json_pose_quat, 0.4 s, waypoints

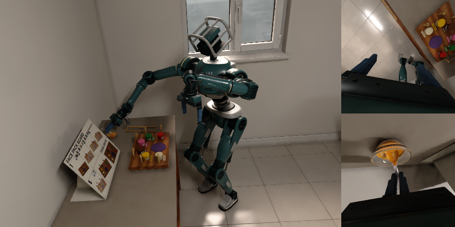R 719 -356 72, 81 -10 -57, 12 99 0, 8. L 469 299 351, 0 0 -100, 0 -100 0, 110. Base. Camera 1215 1236 1017, -48 -74 -47, -81 59 -9
{"right": {"position": [0.719, -0.356, 0.072], "rotation": [0.461, 0.052, 0.886, -0.027], "gripper": 0.008}, "left": {"position": [0.469, 0.299, 0.351], "rotation": [0.000, 1.000, 0.000, 0.000], "gripper": 0.110}, "base": [0.000, 0.000, 0.000]}

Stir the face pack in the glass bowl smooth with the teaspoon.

{"right": {"position": [0.741, -0.376, 0.071], "rotation": [0.460, 0.052, 0.886, -0.027], "gripper": 0.000}}
